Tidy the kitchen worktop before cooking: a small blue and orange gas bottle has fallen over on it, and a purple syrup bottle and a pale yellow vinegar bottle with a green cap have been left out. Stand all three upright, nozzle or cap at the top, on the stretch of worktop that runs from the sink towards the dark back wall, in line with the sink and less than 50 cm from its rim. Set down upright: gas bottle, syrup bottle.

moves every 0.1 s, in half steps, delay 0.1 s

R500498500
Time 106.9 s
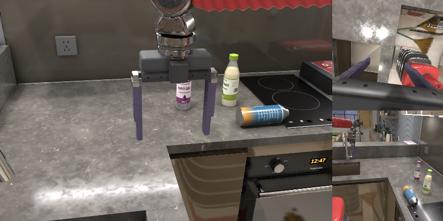C527 R504587404500600500599500516128

R502498504
R506498510
R512498520
R518498532
R524496544498504502500
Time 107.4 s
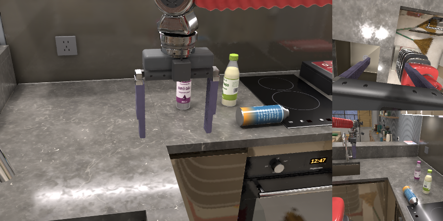C527 R506587407500600500599500516128

R530494554498506502500
R540494564498508502500
R548498572496510502497
R552498576494512504500
R552498574494516504500
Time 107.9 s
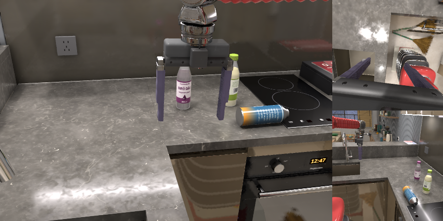C527 R515587423497600496600503509125

R554498572492518506500
R554500570492520506500
R556500572492520506500
R558500574490522506497
R558500574490524506500
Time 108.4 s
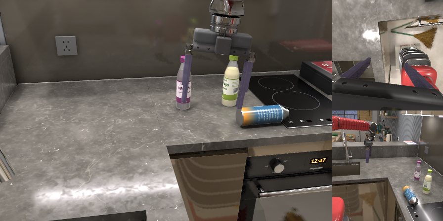C527 R530587443490599489599509491125

R558502570490524508500
R556504568488526508496
R558504568488528508500
R558504568488528508500
R560504568488528508500
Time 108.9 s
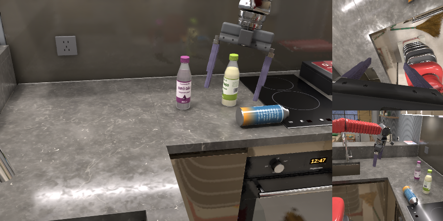C527 R545588462478596482593515466120

R560506568486528508500
R558504568488530510500
R558504566488530510497
R560504564486530510500
R560508564486528510500
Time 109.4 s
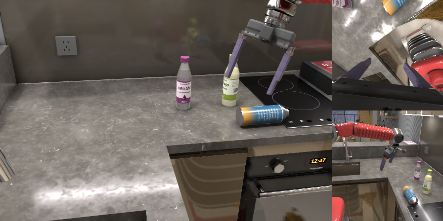C527 R561590480464591478579517441120

R560510562486528510500
R558512560486530508500
R558512560486530508500
R556514560488530510500
R554514560488530510496
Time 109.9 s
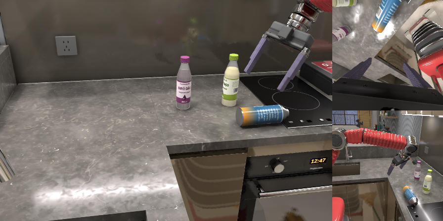C527 R577593496450584477559513420117

R554514560486530510500
R558518560486530510500
R560524560488528510500
R558528562488528510500
R556532560488526510500
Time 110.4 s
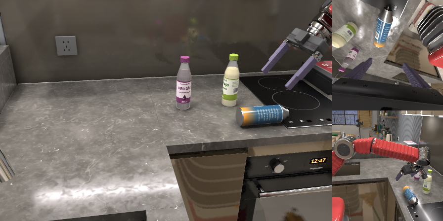C527 R594600514436575483532505405113

R554534554490524508497
R546538546492518506500
R536540536496512504496
R526540526498508502500
R520532518
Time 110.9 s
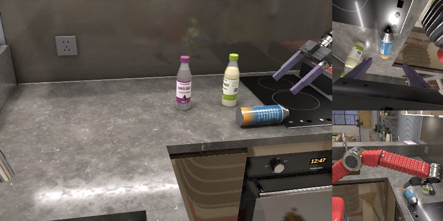C527 R604609525430571488518500402111

R512526510
R506516504
R502510500
hold
hold
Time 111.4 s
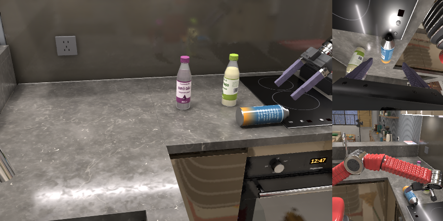C527 R607615527430571488517500401109

hold
hold
hold
R500494498
hold
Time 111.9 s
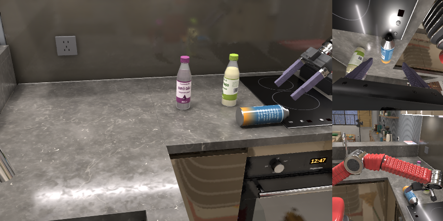C527 R607615527430571488517500401109

hold
hold
R496502500
R494506500
R490514500
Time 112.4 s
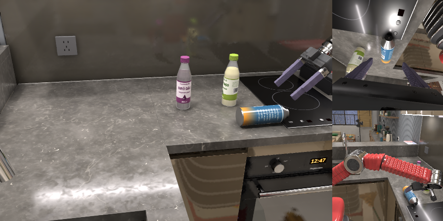C527 R606615527430571488517500401109

R486520500
R478530500
R474538500500498500500
R466544500
R462548500
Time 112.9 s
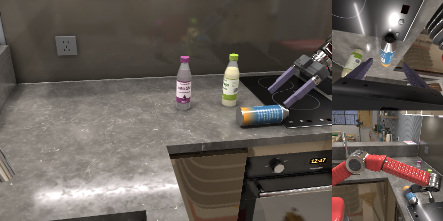C527 R601623527430571488518500402109

R460548498
R464546496
R466540496500498500500
R468536496
R472532496
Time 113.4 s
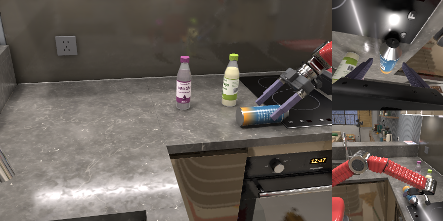C527 R591636527430570487519500402109

R476524496
R480518496
R484512496
R490506498
R494502498
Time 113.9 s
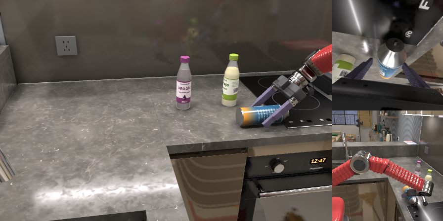C527 R585642526430570487519500402109

hold
hold
R500498500
R500498500500500500460
R500498500500500500460
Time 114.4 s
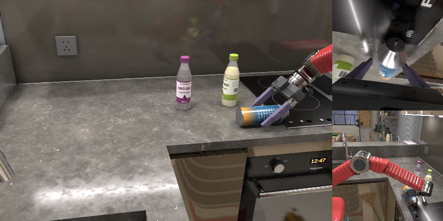C527 R585642526430571487518500402109

R500498498500500500460
hold
hold
R500496500500500500460
R500496500500500500460
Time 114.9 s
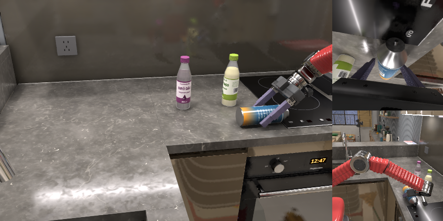C527 R585643526430571487518500402086

R500498500500500500460
R500498500500500500460
R500498500500500500460
R500498498500500500460
R500498498500500500490
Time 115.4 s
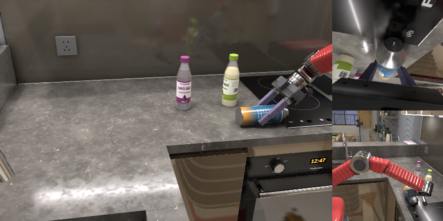C527 R585642526430571487518500402065

R500498498500500500490
R500498498500500500490
hold
hold
hold
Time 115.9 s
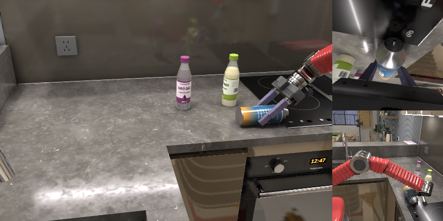C527 R585642526430571487518500402065

hold
R502488500
R502478498
R498464498
R492452494
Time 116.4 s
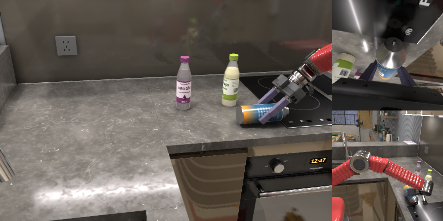C527 R585640526430571487518500402065

R482438490
R470432486502498500500
R456430480508494500500
R444432472512488500500
R438438468518480502500
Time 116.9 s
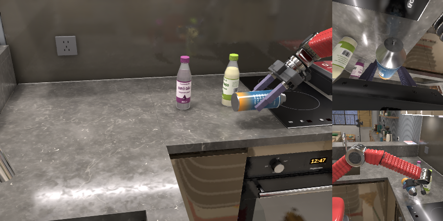C527 R577625522431571488521503402065

R438448466522476502500
R440458466524476502500
R444466468526476500500
R448474470526476500500
R450476470524474502500
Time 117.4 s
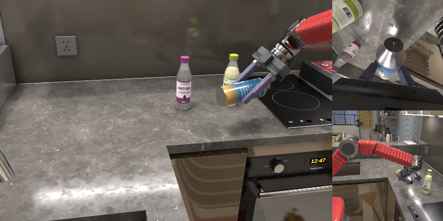C527 R561614514433574489541524412065

R450478470524474502500
R450482472524476500500
R448484470524476500500
R448484472526476502500
R450486472526476502500
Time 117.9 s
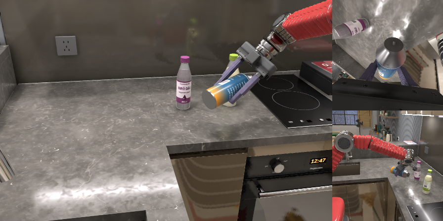C527 R547610506435576490559542431065

R452486472524476500500
R454488472524476500500
R456486470524476502500
R456488470524474502500
R456488470526474500500
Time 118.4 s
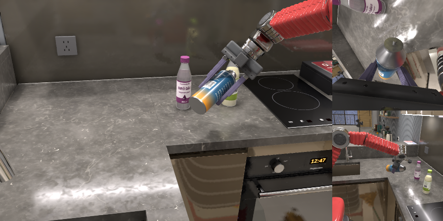C527 R534608499436577493572556458065

R454492470526476500500
R454490470524476502500
R456492470524476502500
R456492470524476500500
R454492468524476500500
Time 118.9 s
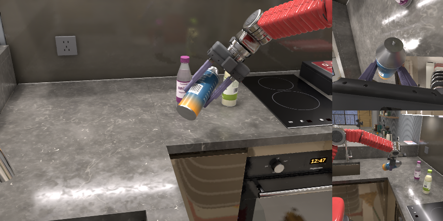C527 R522606491437578497577562489065

R454492470524476502500
R454492470526476502500
R454492470526476500500
R454494470524474500500
R454492470524474502500
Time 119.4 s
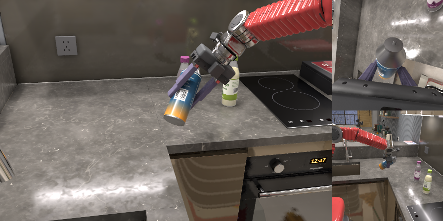C527 R509606483437578501576561521065

R454492468524476502500
R452490466524476502500
R452492468526476502500
R452494468526476500500
R452494468524476500500
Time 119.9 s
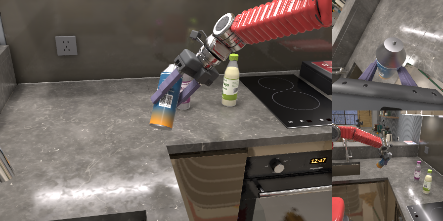C527 R495605474436577505566552554065

R452494466524476502500
R452494464524474502500
R452496464526476502500
R450498464526476502500
R450498462524476502500
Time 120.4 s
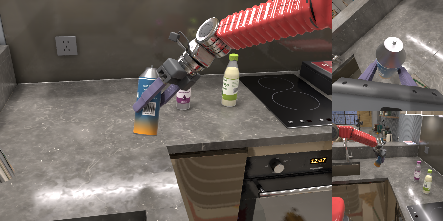C527 R483605466434575507553539576065

R448498460524476500500
R446498458524474500500
R444498458524474502500
R444498456524476502500
R440502448526476502500
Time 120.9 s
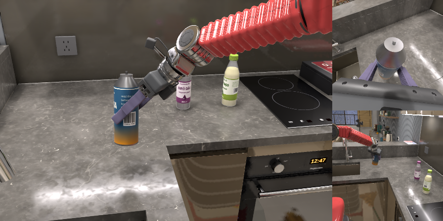C527 R469605455432573508533520592065

R434506444524476502500
R430514442520478500500
R430520440518482500500
R434528442512490502500
R442534448504496502500
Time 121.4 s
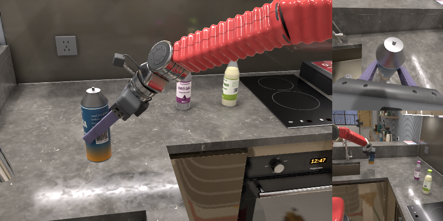C527 R449611439430571510514500599065

R454540458
R466544468
R480542480
R492534490
R498524494
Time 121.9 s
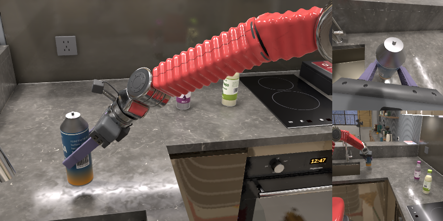C527 R441621431430571510514500599065

R500516496
hold
hold
hold
R500498500
R500502500
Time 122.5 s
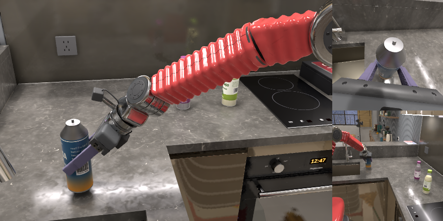C527 R441625431430571509514500599065

R500508500
R502510500
R502512498
R500510498
R500508500
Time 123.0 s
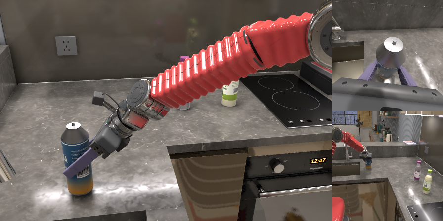C527 R441628431430571509514500599065

R500506500
R500502500
R500500500
hold
hold
R500502500500500500537
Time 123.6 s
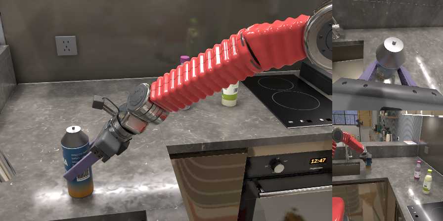C527 R441630431430571509514500599065

hold
hold
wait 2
R500498500
hold
hold
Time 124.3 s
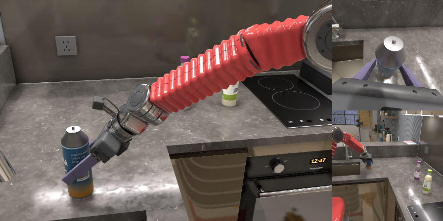C527 R441630431430571510514500599090

hold
hold
hold
R506492498
R512486498
R520478498
